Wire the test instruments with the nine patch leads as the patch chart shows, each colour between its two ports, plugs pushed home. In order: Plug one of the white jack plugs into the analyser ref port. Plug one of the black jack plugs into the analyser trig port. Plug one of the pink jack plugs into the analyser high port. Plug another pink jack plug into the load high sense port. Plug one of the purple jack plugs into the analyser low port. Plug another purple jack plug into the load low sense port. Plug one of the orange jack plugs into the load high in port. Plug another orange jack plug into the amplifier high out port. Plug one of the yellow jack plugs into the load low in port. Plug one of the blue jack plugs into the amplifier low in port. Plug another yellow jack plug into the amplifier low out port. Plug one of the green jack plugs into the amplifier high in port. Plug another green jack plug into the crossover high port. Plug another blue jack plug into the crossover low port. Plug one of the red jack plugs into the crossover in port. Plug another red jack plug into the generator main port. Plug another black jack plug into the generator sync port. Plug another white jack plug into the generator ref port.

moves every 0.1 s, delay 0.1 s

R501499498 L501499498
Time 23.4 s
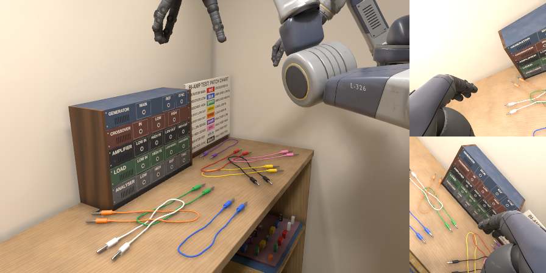C517 R565520482500600500403500526096t515488623i521606624m504606625r487607622l472604602e638529483 L495503416500600500597500474096t515512623i521394624m504394625r487393622l472396602e548518384

Rm500498500
Ri498500500m500481499r500489501l500498501
Ri496500500m500456485r500458494l502476507
Ri495500500m502445462r502437467l506446496
Rm502459456r503449447l507439468
Ri498500500m502482469r502477457l505461455
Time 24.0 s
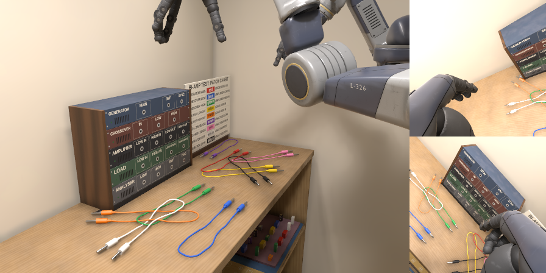C517 R565520482500600500403500526076t515488623i517605624m505553599r488550603l476563606e638529483 L494503416500600500597500474096t515512623i521394624m504394625r487393622l472396602e548518384

Rl501489465
Rm500499494r500500496l500500486
Rm500500495r500500498l500502495
Rr500500498l500501497 Lm500502500
Rr500500498 Li498500500m500519499r500511501l500502501
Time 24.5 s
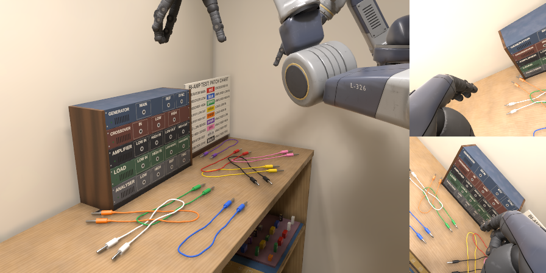C517 R565520482500600500403500526072t515488623i515605624m506543575r490540570l478539562e638529483 L495503416500600500597500474096t515512623i521394624m504394625r487393622l472396602e548518384

Rr500500498 Li496500500m500544485r500542494l502524507
Rr500500498l501500499 Li495500500m501555462r502563467l506554496
Lm502541456r503551448l507561468
Li498500500m502518469l505539455
Rr500501499 Lm501504487l501511465
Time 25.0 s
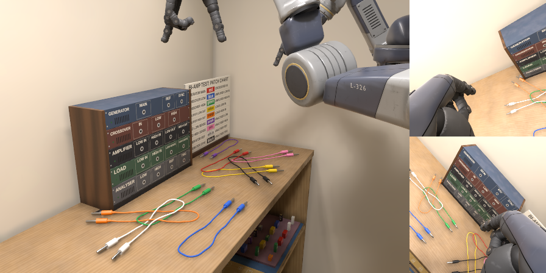C517 R565520482500600500403500526072t515488623i515605624m506544574r490540567l479539560e638529483 L495503416500600500597500474072t515512623i516396624m505455585r490460581l478459587e548518384

Lm500501494l500500486
Lm500500495r500499495l500499493
Lm500500497 B503497497
B510488488
B518477476
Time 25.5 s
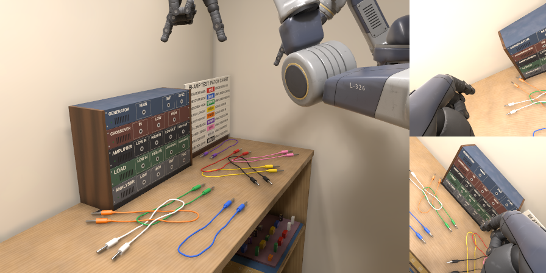C517 R566519482500600500404500526072t515488623i515605624m506544574r490540566l479539560e638529483 L495502418500600500596500474072t515512623i515395624m506456575r490460567l478461560e547518385

B526467466
B532460459
B535455455
B535454454
B533457456
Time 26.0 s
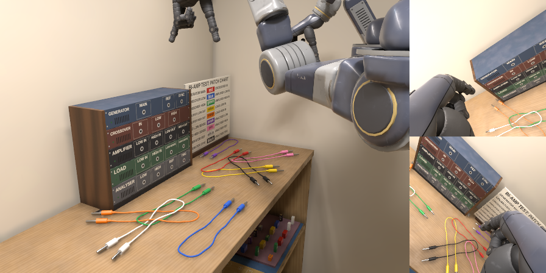C517 R574520514500600500408501540072t515488623i515605624m506543574r490540566l479539560e645529501 L494503460500600500591499460072t515512623i515395624m506456575r490460566l478461559e543518415

B529464461
B522472470
B514482481
B506492492
L500499494
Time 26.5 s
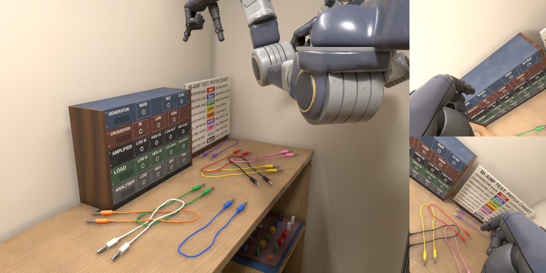C517 R585520536500600499414500551072t515488623i515605624m506543574r490540566l479539560e655529516 L499503492500600499586500449072t515512623i515394624m506456575r490460566l478461559e542518445

hold
hold
hold
hold
hold
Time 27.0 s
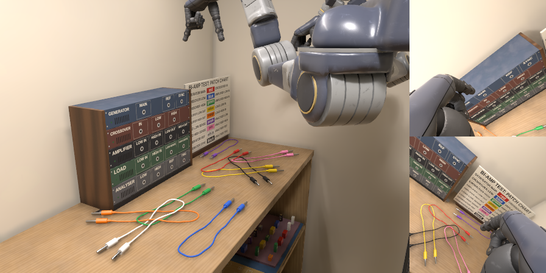C517 R585520535500600500414500551072t515488623i515605624m506543574r490540566l479539560e655529516 L499503491500600500586500449072t515512623i515394624m506456575r490460566l478461559e542518445

hold
hold
hold
R492508499498499503500 L499511499500501500500e509509501
R483518500496497505500 L498525500e517520503
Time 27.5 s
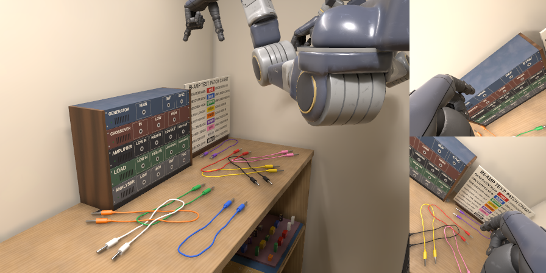C517 R585520534500600500414500550072t515488623i515605624m506543574r490540566l479539560e655529517 L499503490500600500586500449072t515512623i515394624m506456575r490460566l478461559e542518445

R474526500495495507500 L496538501500502500500e524528501
R468531499494494510500 L494545500500503500500e528531499
R466534498493494511500 L494549499e522533497
R465534498494494511500 L494549498500502501500e515537494
R465534499494494511500 L495550499500503501500e508539492
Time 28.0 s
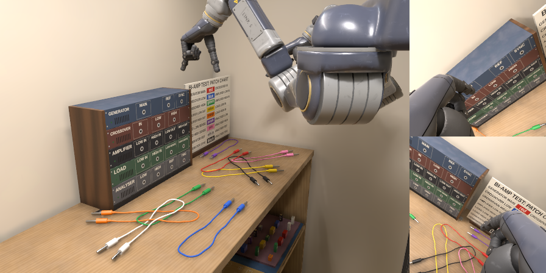C517 R570535535486598488410492543072t515488623i515606624m506543574r490540566l479539560e648546518 L497524492501600500584499446072t515512623i515394624m506456575r490460566l478461559e554533445

R465534499493494511500 L495550500500503500500e505537490
R465535499493494511500 L494550500500503500500e505536488
R466535499493494510500t500504501i500496501 L494550499500502500500t500496501i500504501
R466535499494494510500t500512501i500489501 L495550499500502500500t500488501i500511501
R465535500494494511500i500488501 L495549500501503500500i500512501
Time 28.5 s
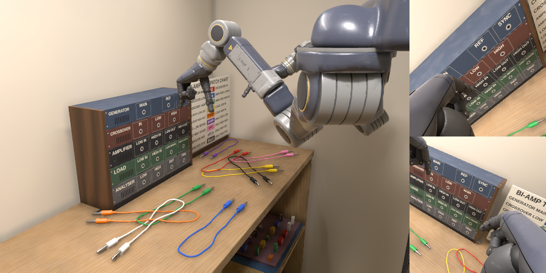C517 R547556534468590470408478533068t515490624i516603625m506543574r490540566l479539560e637568513 L493555492500600500581500441068t515510624i515397625m506456575r490460566l478461559e557553440

R465535500493495511500t500512499i500487495 L494549500501503500500t500488499i500513495
R465536499493495511500t500510494i500487488e480521487 L494550500500503500500t500490494i500513488e502525483
R465536499493494511500t500513486i500487483 L494550500500503500500t500487486i500513483e502523483
R465535500494494511500t501511484i501489487 L495550500t501489484i501511487e501522483
R465535500494495511500t501510488i501490494 L495550500500502500500t501490488i501510494
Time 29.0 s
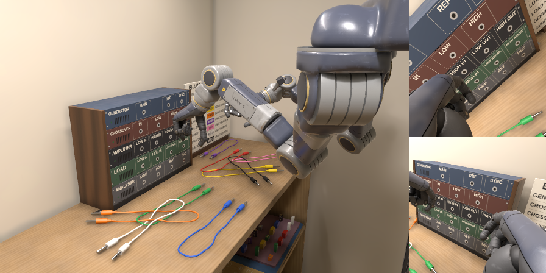C517 R528574534456578455410465527038t515509618i516581614m506543574r490540566l479539560e625581505 L490581493500600500578500437038t515491618i516419614m506456575r490460566l478461559e558569430

R465536500493495510500t501512494i501490499 L495549500500503500500t501488494i501510499
R465536500493494510500t501510498i501495500 L494548499501503501500t501490498i501505500
R465535499493494511500t501509499i501495500 L494546500501503501500t501491499i501505500
R465534499494495511500t499498499i500498499 L496537500t499502499i500502499
R467533500494495510500t500501498i501493497m500500498r500500498l500500498 L497525499t500499498i501507497m500500497r500500498l501499498
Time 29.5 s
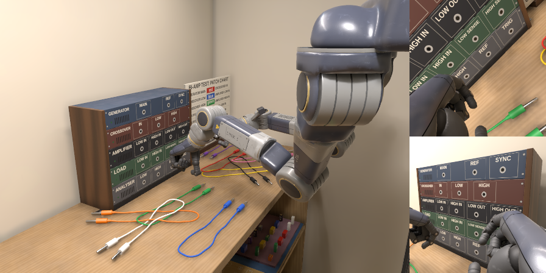C517 R506596534448559438417449522014t517526606i517568608m506543574r490540566l479539560e609584505 L486611494500600500574500433015t517474606i517432608m506456575r490460566l478461559e556579421

R474527500495496508500t500500501i500498500m500500501r500500499l500499500 L499512499500501500500t500500501i500502500m500500499r499500500l501500500
R482519499497498505500t501502501m500500501r500499500 L500503498t501498501m500500501r500500501l500500501
R491509499499499502500t500501501r500500501l500500501 L501499498t500499501m500500502r500500501
Rt500506498i501494498m500500498r500500499l500501499 Lt500494498i501506498m500500499r500500498l500500499
Rt500502500i500500501m500501500r500501500l500501500 Lt500498500i500500501m500499500r500500499l501500500
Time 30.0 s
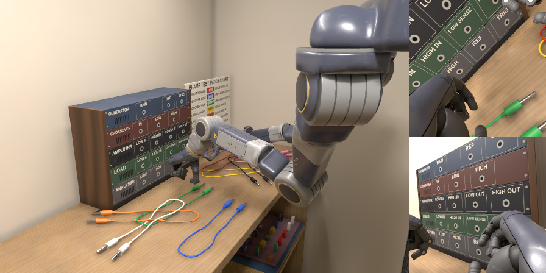C517 R495607534446548431422442521013t517526606i518565607m506543574r490540566l479539560e591579510 L486616494500600500574500432013t517474606i518435607m506457574r490460566l478461560e555581419

Rm500500501 Lm500500501
Ri499503501r500500501l500499501 Li499497501m500500501r500500501l500500501
hold
R501499498
R501498497 L500498498
hold
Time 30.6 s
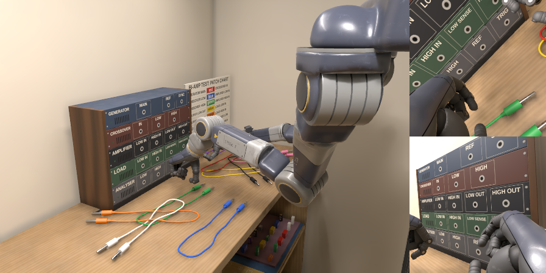C517 R495607534446549432421442521011t517528606i517565608m506543575r490540566l478539560e592579510 L486616494500600500574500432011t517472606i517435608m506457574r490460566l478461560e555581419

hold
hold
L508501508501499500500e504495505
L517503519
L524506527501498500500
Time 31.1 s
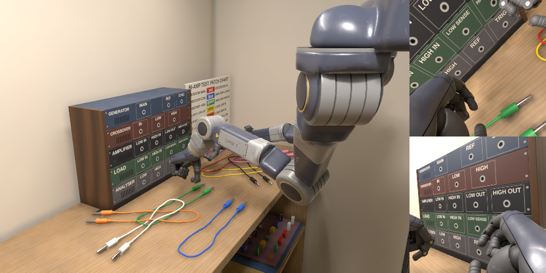C517 R495606533446549432421442521011t517528606i517565608m506543575r490540566l478539560e592579510 L488616496500600501574500433011t517472606i517435608m506457574r490460566l478461560e556580419

L525511529
L519516522501499500500
L510520512
L503519504
L501514500
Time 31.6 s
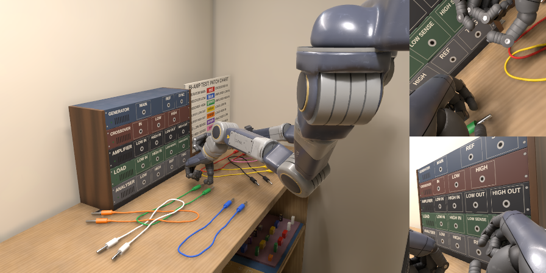C517 R495606533446549432421442521011t517528606i517565608m506543575r490540566l478539560e592579510 L497625508500600501576500435011t517472606i517435608m506457574r490460566l478461560e557577423

L500507498
L500502498
hold
Lt500496500i500504500
Lt500495500i500505500
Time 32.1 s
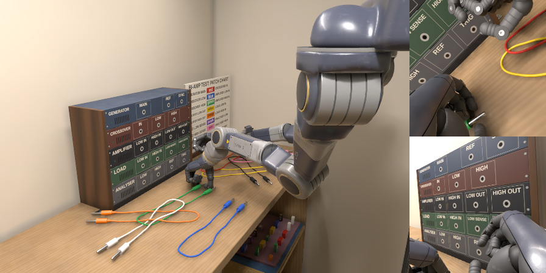C517 R495606533446549432421442521011t517528606i517565608m506543575r490540566l478539560e592579510 L497628508500600501576501435011t517472606i517435608m506457574r490460566l478461560e557578422

hold
Li500505500
Li500505500
Lt500498500i501505500
Lt500497500i501505500
